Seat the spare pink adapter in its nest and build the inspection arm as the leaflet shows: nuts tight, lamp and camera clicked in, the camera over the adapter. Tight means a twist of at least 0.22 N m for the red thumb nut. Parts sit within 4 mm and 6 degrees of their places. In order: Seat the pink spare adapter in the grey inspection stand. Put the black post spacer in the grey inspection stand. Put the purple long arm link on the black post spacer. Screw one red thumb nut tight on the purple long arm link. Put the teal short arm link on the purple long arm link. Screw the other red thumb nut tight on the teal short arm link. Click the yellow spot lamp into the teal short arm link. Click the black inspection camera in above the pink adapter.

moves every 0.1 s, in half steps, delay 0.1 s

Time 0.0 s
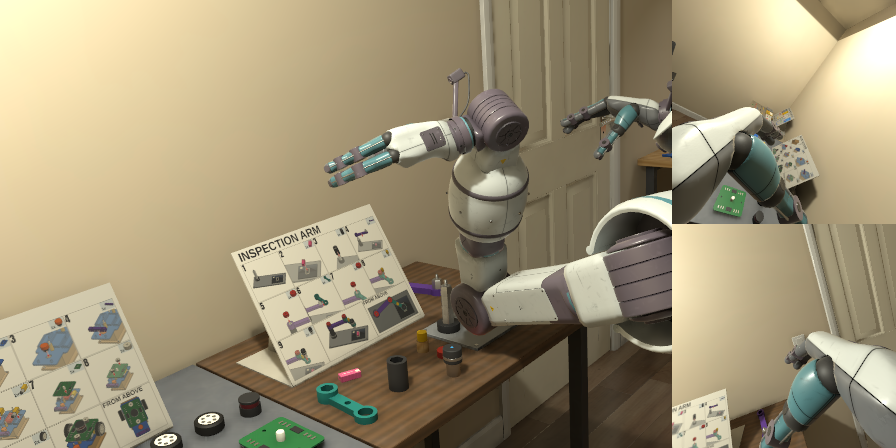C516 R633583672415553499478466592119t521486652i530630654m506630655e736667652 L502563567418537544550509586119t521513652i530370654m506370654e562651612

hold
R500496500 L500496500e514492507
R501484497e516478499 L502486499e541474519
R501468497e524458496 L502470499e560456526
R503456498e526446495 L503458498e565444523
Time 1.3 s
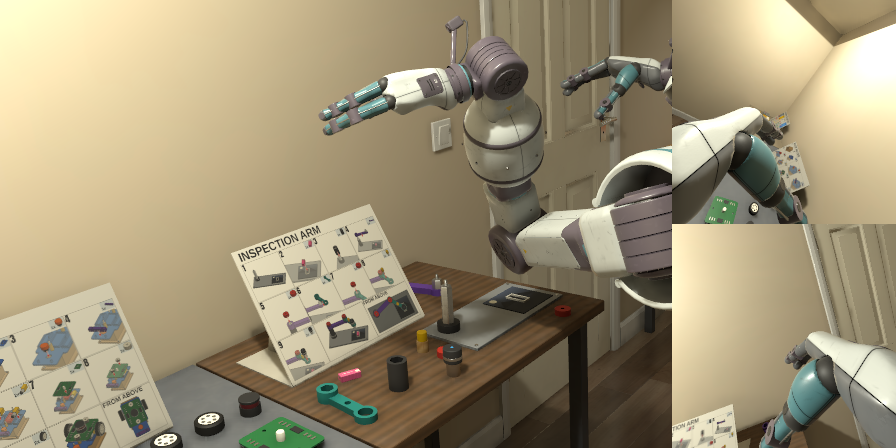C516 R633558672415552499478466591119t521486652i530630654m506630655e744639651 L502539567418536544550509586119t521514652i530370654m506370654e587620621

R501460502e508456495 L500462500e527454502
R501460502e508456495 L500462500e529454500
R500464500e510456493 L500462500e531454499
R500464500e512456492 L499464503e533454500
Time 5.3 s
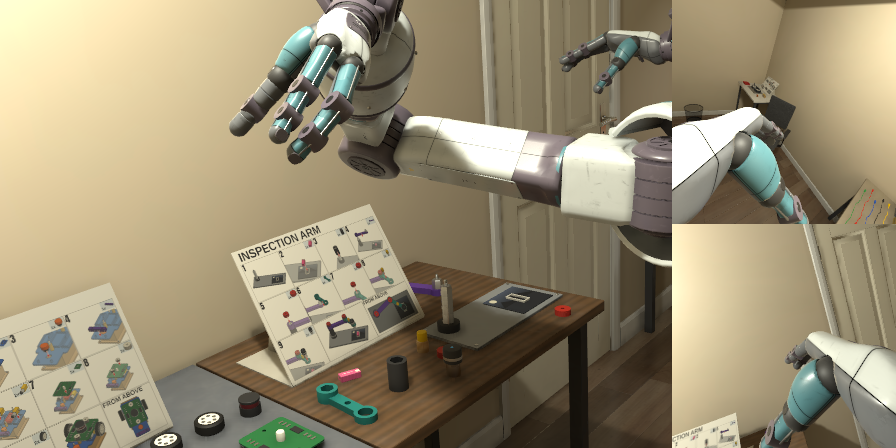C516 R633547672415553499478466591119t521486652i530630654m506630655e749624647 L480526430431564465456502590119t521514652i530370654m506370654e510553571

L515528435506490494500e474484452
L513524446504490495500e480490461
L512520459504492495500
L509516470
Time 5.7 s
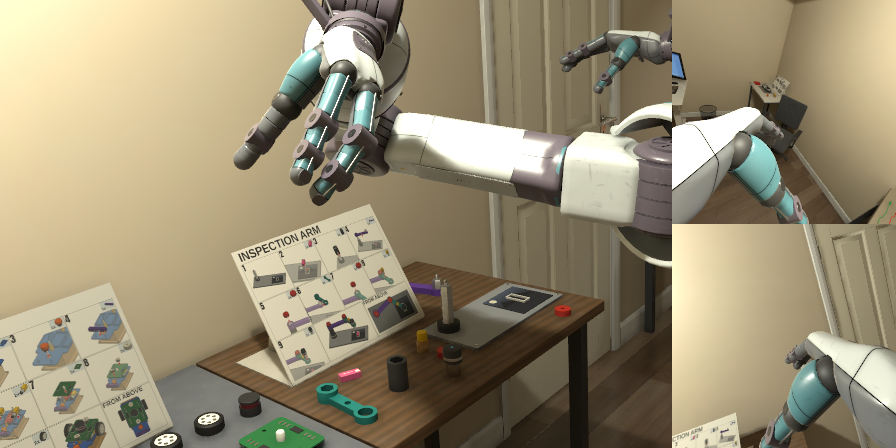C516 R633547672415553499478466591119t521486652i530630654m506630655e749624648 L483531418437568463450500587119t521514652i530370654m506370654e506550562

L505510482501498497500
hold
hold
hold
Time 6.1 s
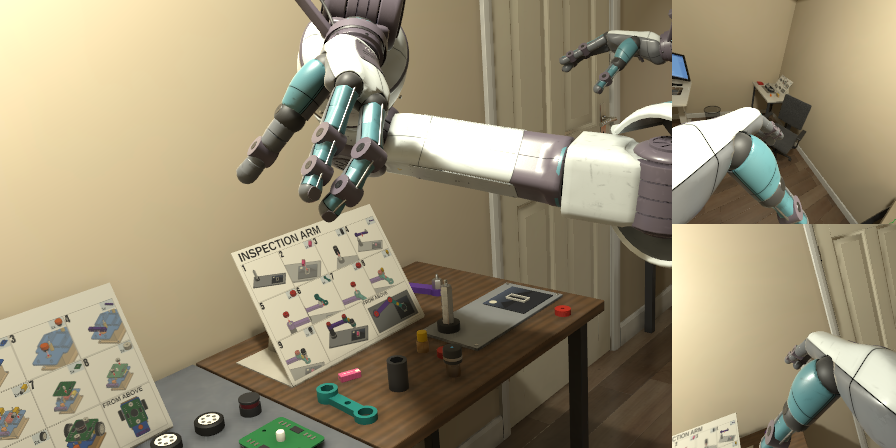C516 R633547672415553499478466591119t521486652i530630654m506630655e749624648 L484533415438569463449501586119t521514652i530370654m506370654e505550560

hold
hold
B500504502
B501509505
B502514508
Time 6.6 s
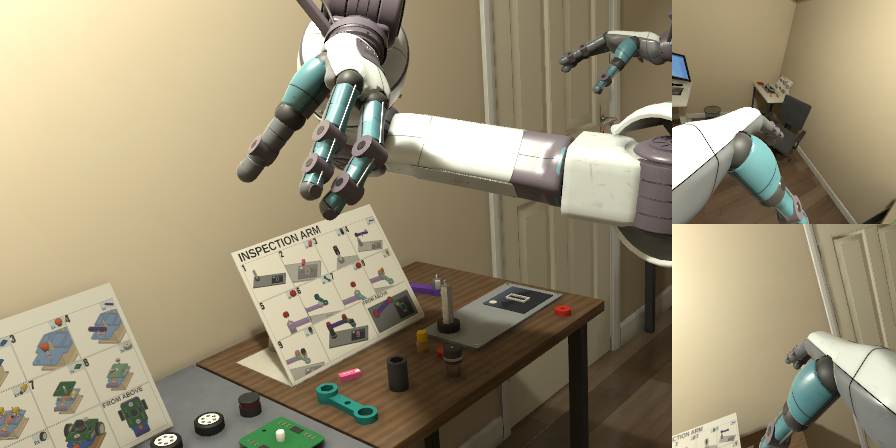C516 R631547672415552499478466591119t521486652i530630654m506630655e747624647 L484532414438569462449501586119t521514652i530370654m506370654e503550559

B502520511
B502525514
B502529516
L498502497 B503531518
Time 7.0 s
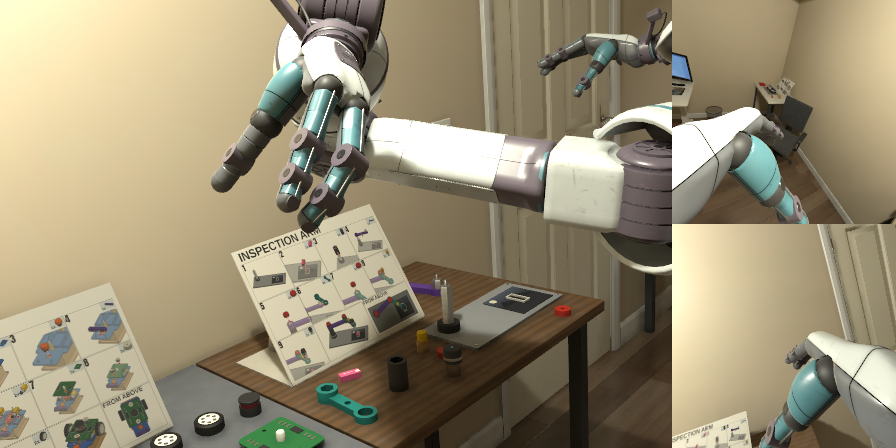C516 R615547667415553495474466590119t521486652i530630654m506630655e732624647 L478533404440569460445501584119t521514652i530370654m506370654e492550549

B503534519
B503536521
B503537521
B503537521
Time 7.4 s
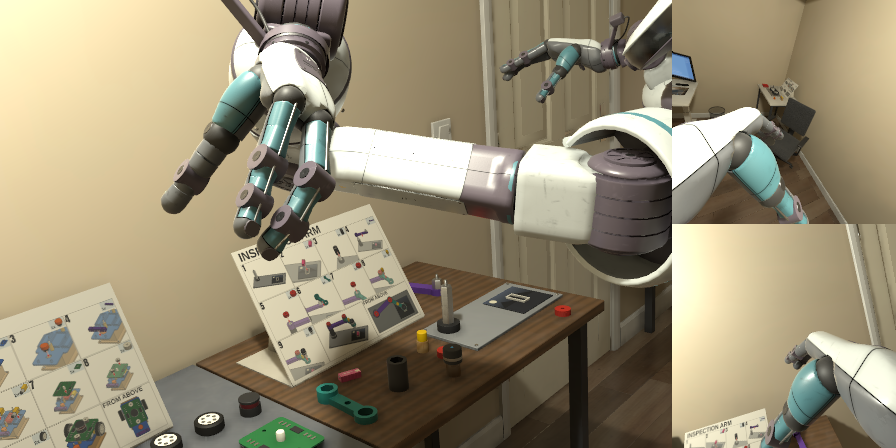C516 R591547658416553490468466589119t521486652i530630654m506630655e710624646 L470533387442569457441501580119t521514652i530370654m506370654e476550533

B503536520
B503534520
B503532518
B502529516
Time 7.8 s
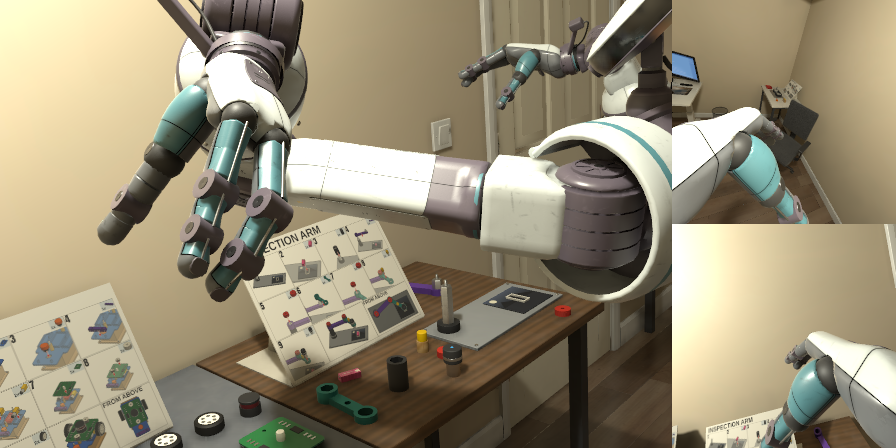C516 R568547648416553485463466587119t521486652i530630654m506630655e688624643 L464533370445569453436501577119t521514652i530370654m506370654e461550517

B502525514
B502520512
B502515509
B501510506
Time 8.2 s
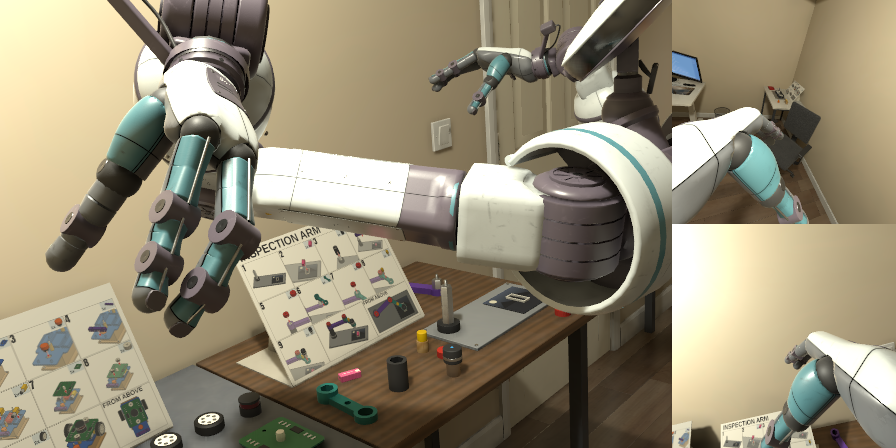C516 R555547641417553482460466585119t521486652i530630654m506630655e674624641 L460533360447569452433501574119t521514652i530370654m506370654e452550506

hold
hold
hold
hold
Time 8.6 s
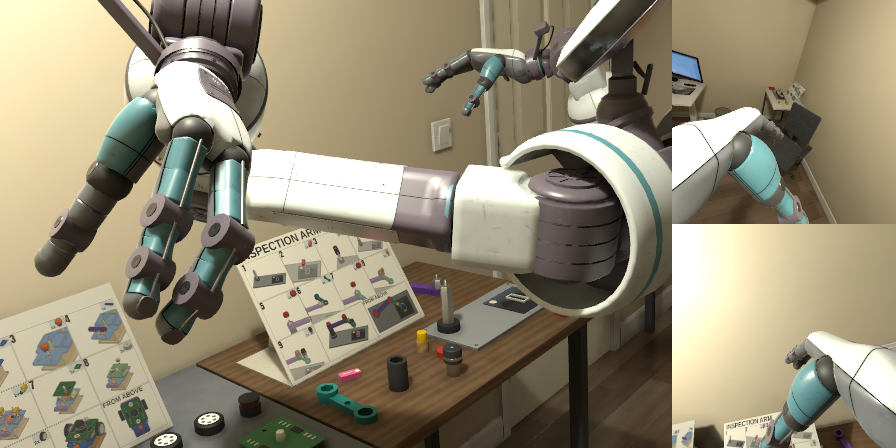C516 R554547641417553482460466585119t521486652i530630654m506630655e673624640 L461533359447569451433501574119t521514652i530370654m506370654e451550505

hold
hold
hold
hold
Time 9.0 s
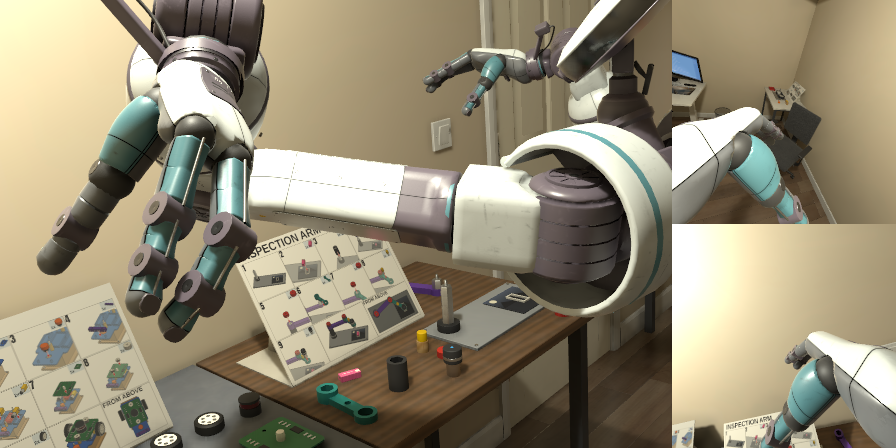C516 R553547641417553482460466585119t521486652i530630654m506630655e673624640 L460533359447569451433501574119t521514652i530370654m506370654e451550505

hold
E499500
E485500
E457500
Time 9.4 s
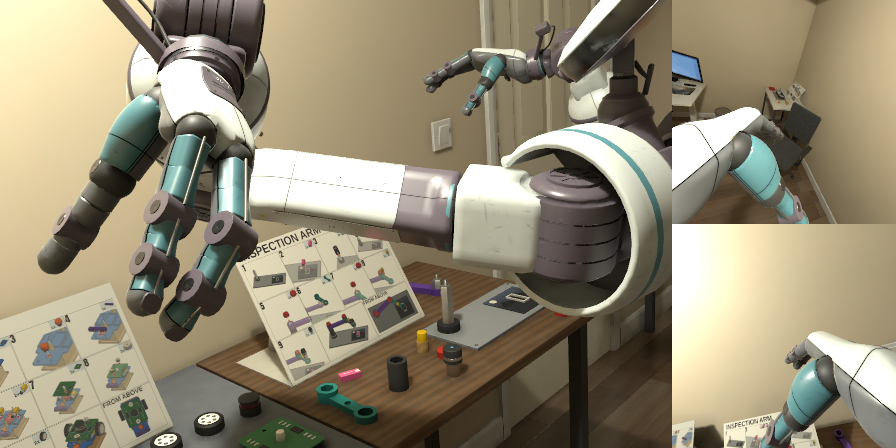C516 R554547641417553482460466585119t521486652i530630654m506630655e673624640 L460533359447569451433501574119t521514652i530370654m506370654e451550505

E422500
E392501
E375501
E373501
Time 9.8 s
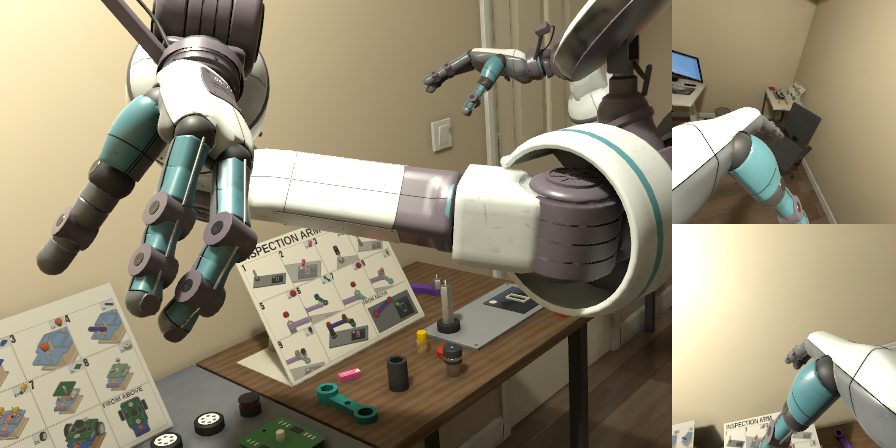C516 R554547641417553482460466585119t521486652i530630654m506630655e673624640 L460533359447569451433501574119t521514652i530370654m506370654e451550505

E389500
E420500
hold
hold
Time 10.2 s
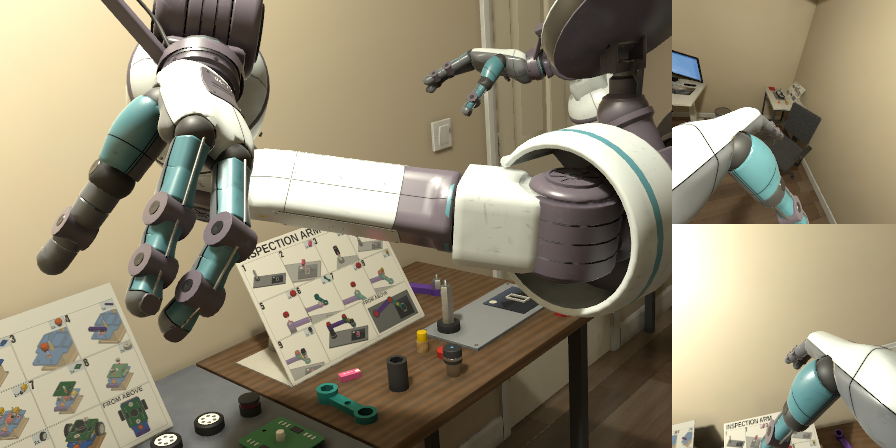C516 R554547641417553482460466585119t521486652i530630654m506630655e673624640 L460533359447569451433501574119t521514652i530370654m506370654e451550505

hold
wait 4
Rm500499500
Ri498500500m500485501
Ri495500500m500447484
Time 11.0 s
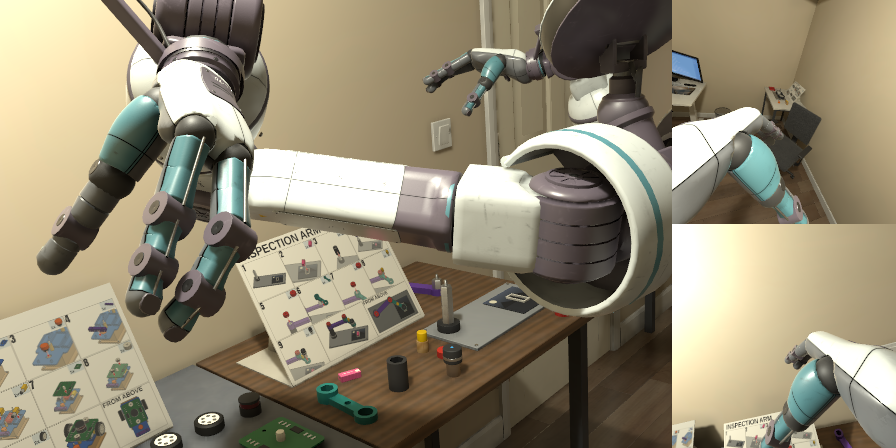C516 R554547641417553482460466585119t521486652i530630654m506629655e673624640 L460533359447569451433501574119t521514652i530370654m506370654e451550505

Ri493500499m502430455
Ri494500499m503446446
Rm502478460
Rm501495483
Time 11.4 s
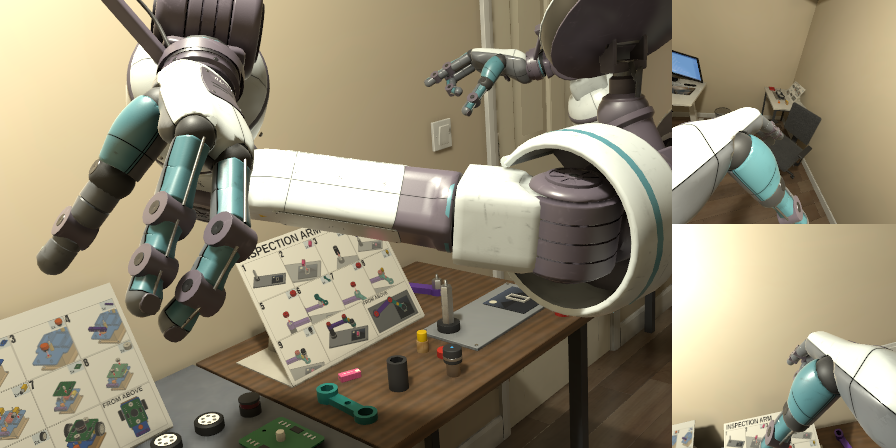C516 R554547641417553482460466585086t521486652i522629653m508556607e673624640 L460533359447569451433501574119t521514652i530370654m506370654e451550505

Rm500498492
Rm500500495
hold
hold
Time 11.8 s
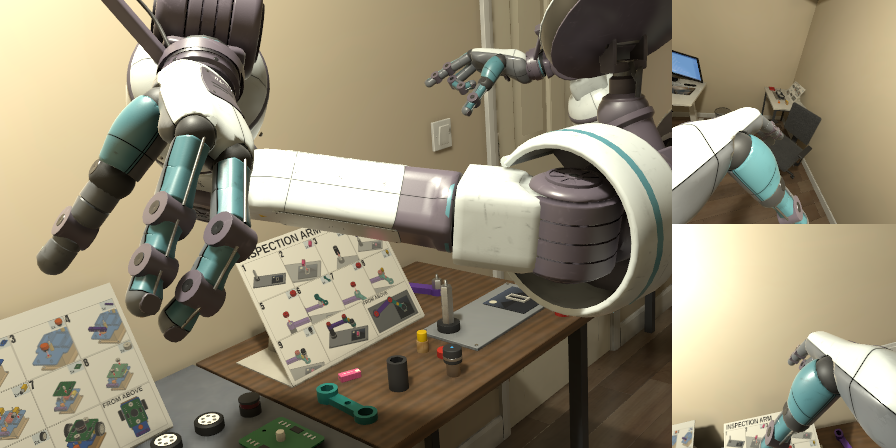C516 R554547641417553482460466585085t521486652i522629653m508555593e673624640 L460533359447569451433501574119t521514652i530370654m506370654e451550505

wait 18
R498500499
R494500500502500501500
R488500502506498502500
R482500501507498503500e496500500
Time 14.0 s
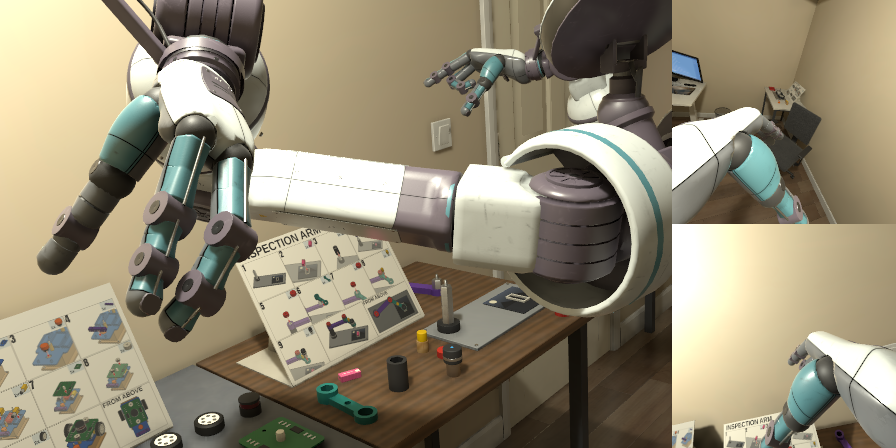C516 R552547641417552482460464584085t521486652i522629653m508555593e672624640 L460533359447569451433501574119t521514652i530370654m506370654e451550505

R474500500509498504500e493498501
R468500500512496503500e488500502
R463500500516496504500e487504501
R457500500519496507500e485506500
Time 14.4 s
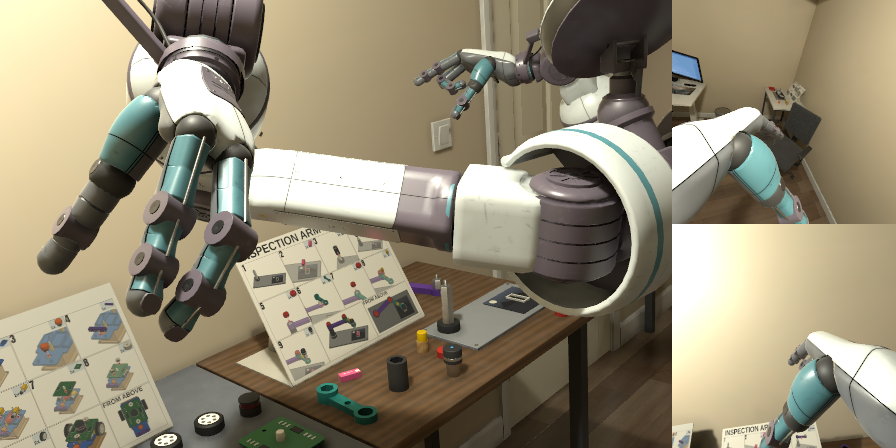C516 R546547641416552485459456580085t521486652i522629653m508555593e670624641 L460533359447569451433501574119t521514652i530370654m506370654e451550505

R451502498520496508500e482506501
R446502495523494507500e478506500
R441504491527494509500e477506499
R436506487530494510500e477508499
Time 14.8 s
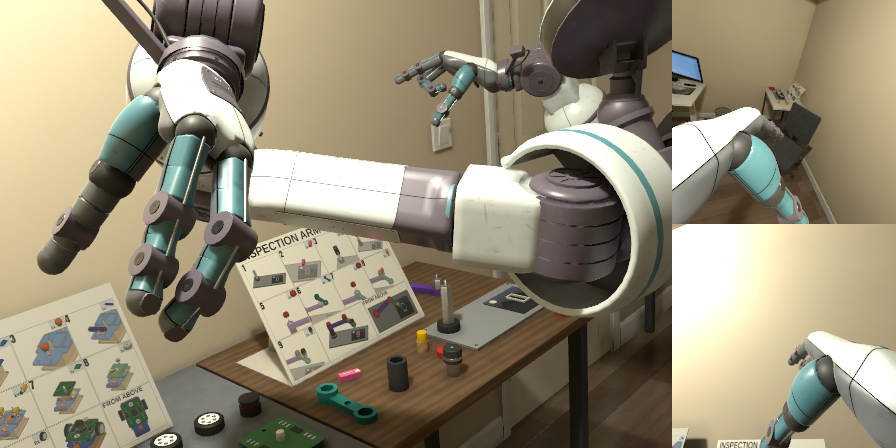C516 R534547640414550490458441569085t521486652i522629653m508555593e665624641 L460533359447569451433501574119t521514652i530370654m506370654e451550505

R431510483535492510500e474510500
R428510475537492510500e470508499
R427516468539490509500e468508498
R424518463543490511500e468508498
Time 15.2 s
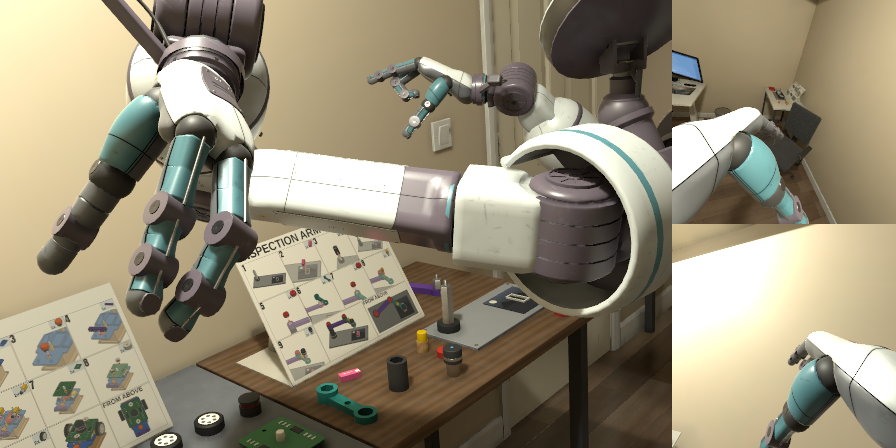C516 R519549636411546498459422548085t521486652i522629653m508555593e659625641 L460533359447569451433501574119t521514652i530370654m506370654e451550505

R427518458544490513500e470508499
R435508459543492517500e474504500
R451494467539492522500e480500501
R468476478534492529500e490494503
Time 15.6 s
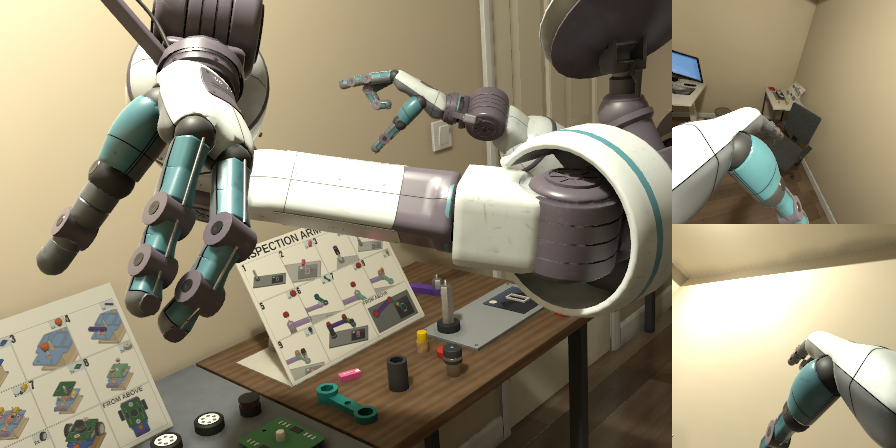C516 R506550628407537505465409522085t521486652i522629653m508555593e654626642 L460533359447569451433501574119t521514652i530370654m506370654e451550505

R485464490529492531500e498490506
R497456490527488530500e501486507
R505460487528484526500e503484508
R507468477532482523500e505482509
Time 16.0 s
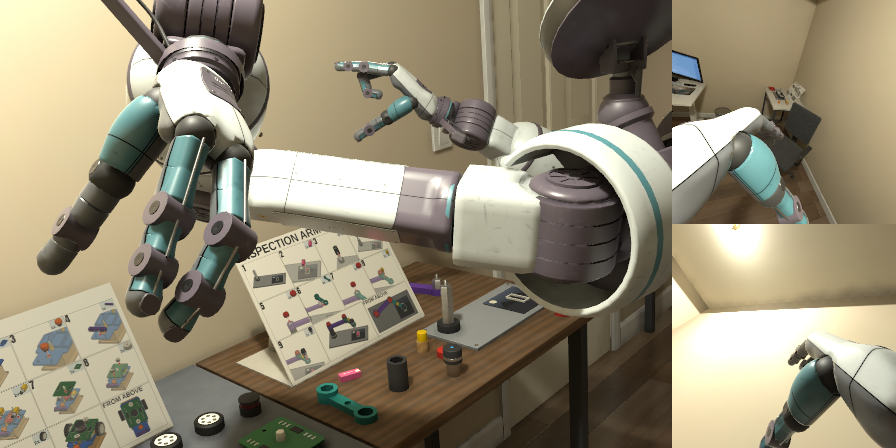C516 R503540625401513503487401495085t521486652i522629653m508555593e653622643 L460533359447569451433501574119t521514652i530370654m506370654e451550505

R504482463535478516500
R502496447539472509500
R502510436543470505500e494474510
R502526432546468499500e489472511
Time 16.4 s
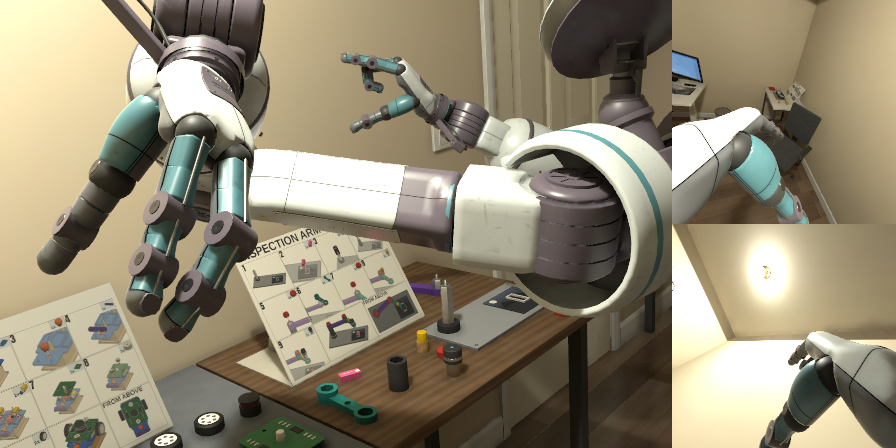C516 R504538613401505488500406466085t521486652i522629653m508555593e653617646 L460533359447569451433501574119t521514652i530370654m506370654e451550505

R501540427549468492500e486466514
R505550424553466487500e481460516
R507554419556466484500e473452519
R512554416558464485500e467444519
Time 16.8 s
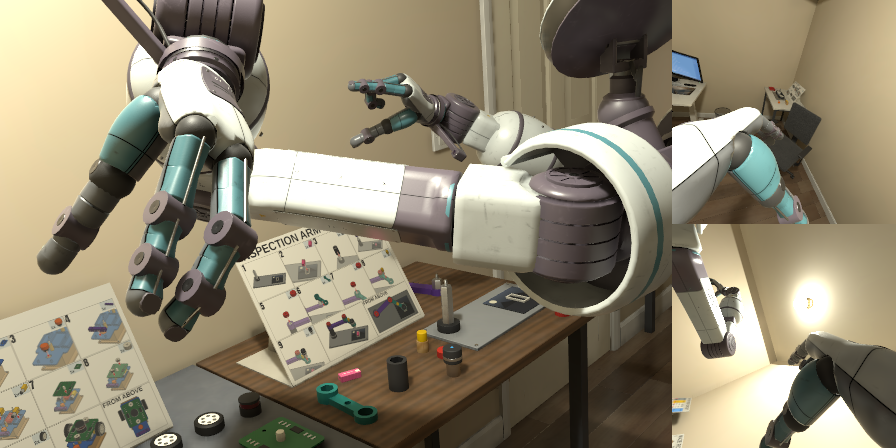C516 R505549596407520470506425434085t521486652i522629653m508555593e649610648 L460533359447569451433501574119t521514652i530370654m506370654e451550505

R517556416561462483500e460438518
R518562423563462482500e452434517
R508580432567462484500e443438514
R488602444572460488500e420438507
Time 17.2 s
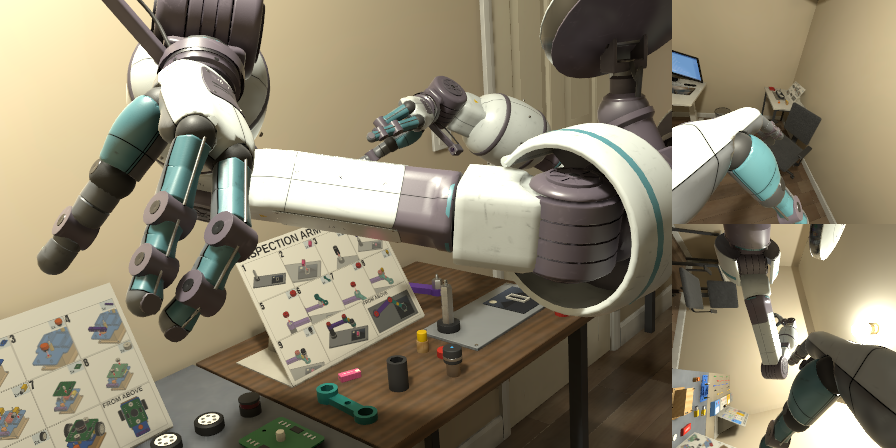C516 R508565579419544462521461410085t521486652i522629653m508555593e640599651 L461533359447569451433501574119t521514652i530370654m506370654e451550505

R464618449572458492500e401442499
R451626455569458495500e393446492
R452622464564456498500e395450483
R459614473560456496500e399450479
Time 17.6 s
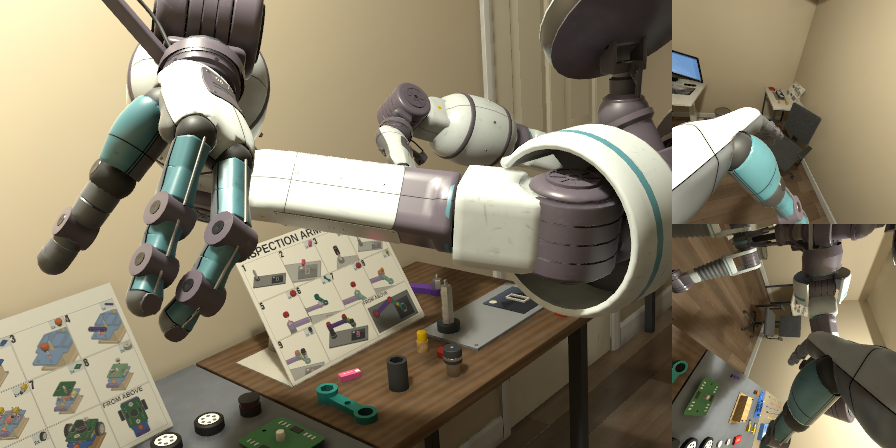C516 R500592570431564465550507413085t521486652i522629653m508555593e619589650 L460533359447569451433501574119t521514652i530370654m506370654e451550505

R467608480558456495500e403450474
R472602489556454495500e410450472
R477592499555454492500
R482584508554456489500
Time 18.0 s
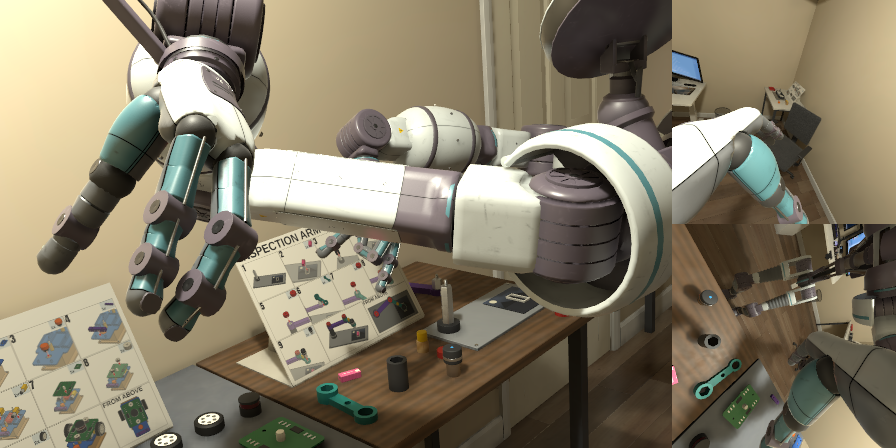C516 R495615568444578473575535444085t521486652i522629653m508555593e600580644 L460533359447569451433501574119t521514652i530370654m506370654e451550505

R484572513550458488500
R488562519548460487500
R491552522546462486500
R491542527543464483500
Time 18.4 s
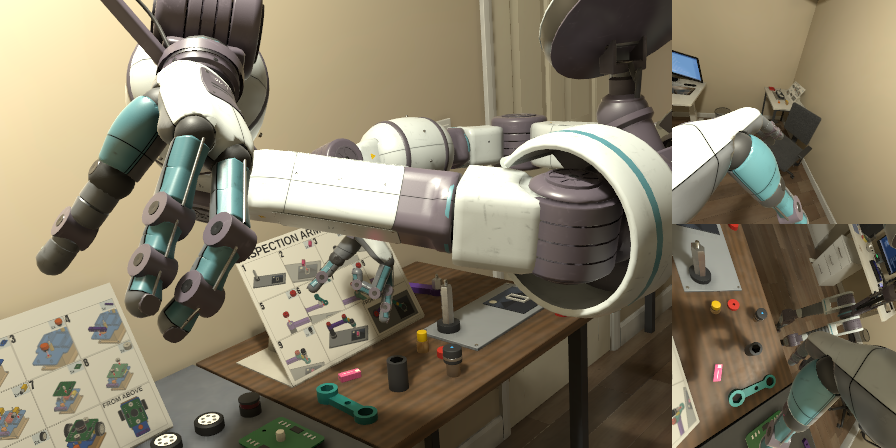C516 R492630572458590487590540484085t521486652i522629653m508555593e585572636 L460533359447569451433501574119t521514652i530370654m506370654e451550505

R491534529542468482500
R490524530539470483500
R493516529535472484500
R495510528533476483500
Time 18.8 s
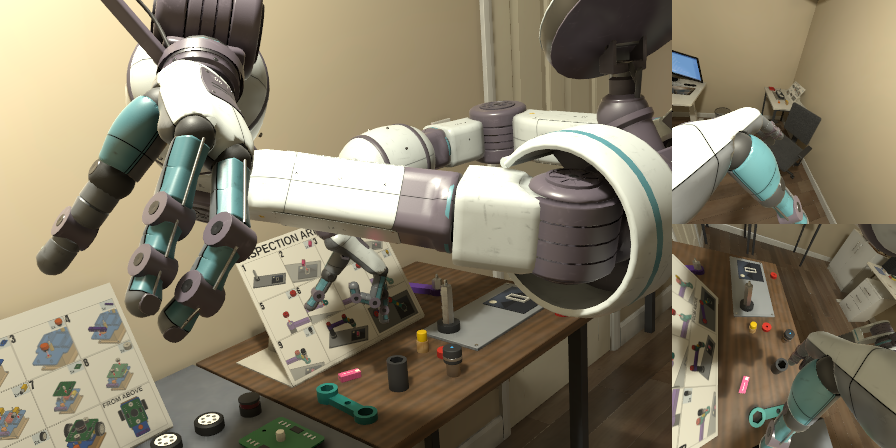C516 R491636580470595504594529516085t521486652i522629653m508555593e574565628 L460533359447569451433501574119t521514652i530370654m506370654e451550505

R495504528530478484500
R494502526528482485500
R494498521524484488500
R495498517520486489500
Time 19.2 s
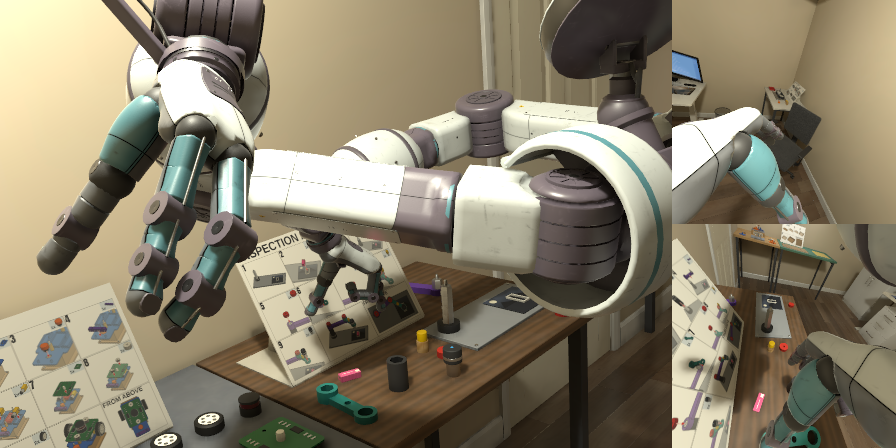C516 R490637587479596520593513535085t521486652i522629653m508555593e567559622 L460533359447569451433501574119t521514652i530370654m506370654e451550505

R496496516517490490500
R496494511515492491500
R496496509511494494500e486498486
R500496506509496495500
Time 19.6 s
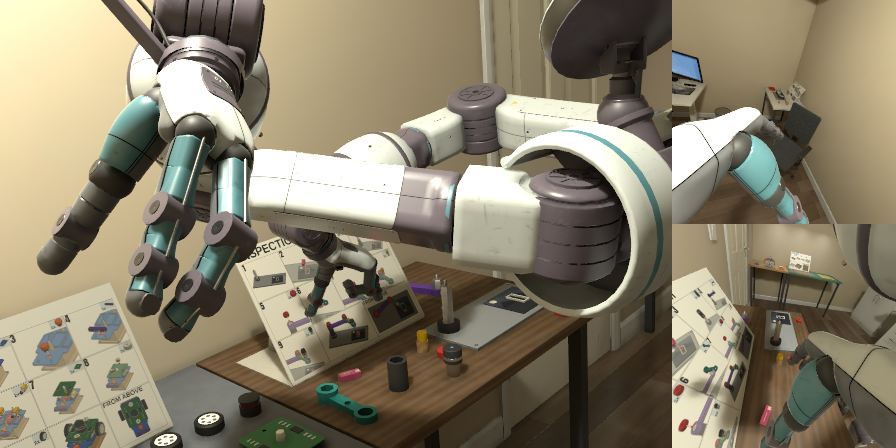C516 R490636590484595529591503542085t521486652i522629653m508555593e564557618 L460533359447569451433501574119t521514652i530370654m506370654e451550505

R500500504505498498500
hold
hold
hold
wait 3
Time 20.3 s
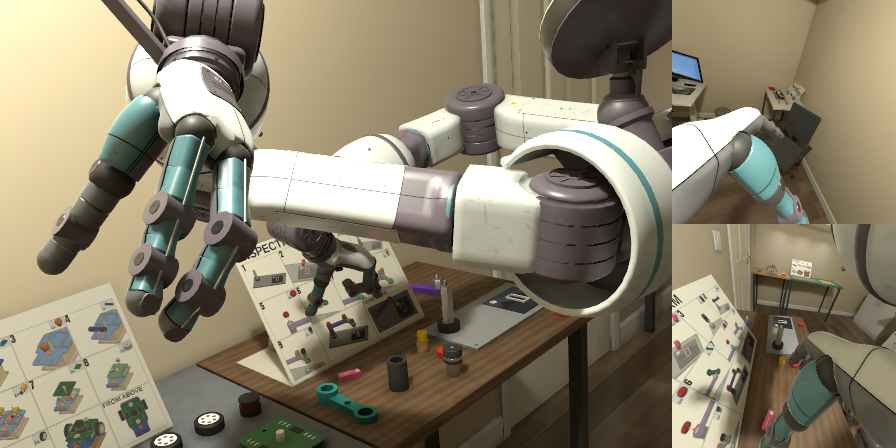C516 R490636591485594531591501542085t521486652i522629653m508555593e563557617 L460533359447569451433501574119t521514652i530370654m506370654e451550505

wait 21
R501526498t500502500i500491502e497526501
R502556494t500505501i500488502e494548500
R503582493t500508501i500486501e494574500
R500590494t500509501i500489500e496582499
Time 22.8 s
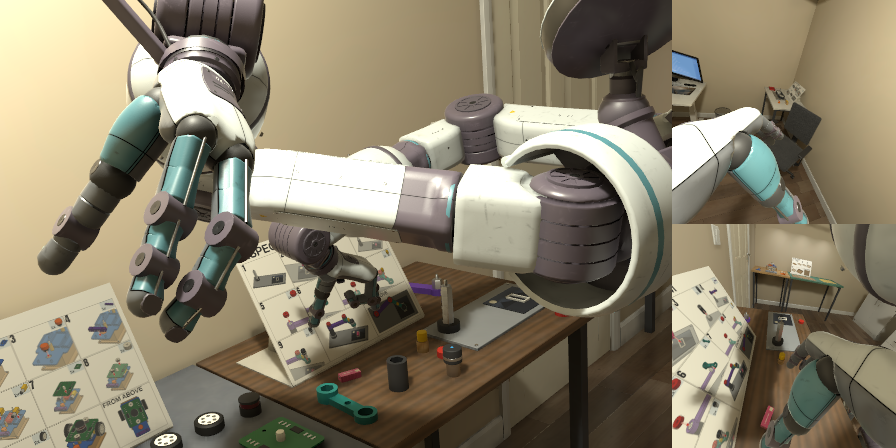C516 R490645590485594531591501542074t522491653i522617654m508555593e563566617 L460533359447569451433501574119t521514652i530370654m506370654e451550505

R501596498t500510500i500489500e499588497
R499592504t500510500i500490500e501588496
R498576506t500511500e504574495
R497554507500498500500t500511500i500494500e502546494
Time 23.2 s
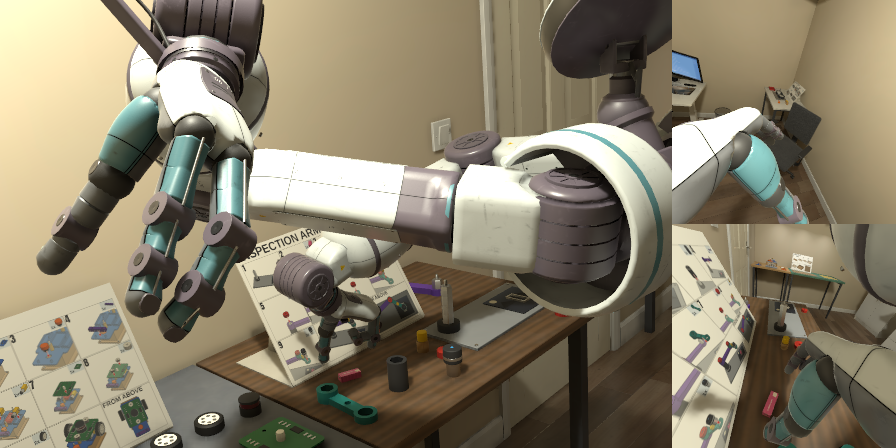C516 R490665590486594530591500542055t522504653i522604654m508555593e563584616 L460533359447569451433501574119t521514652i530370654m506370654e451550505

R498526506t500511500e501518498
Rt500503500i500495500m500500499
Rt500511500i501486499m500500497
Rt500501500i499500500m500499500
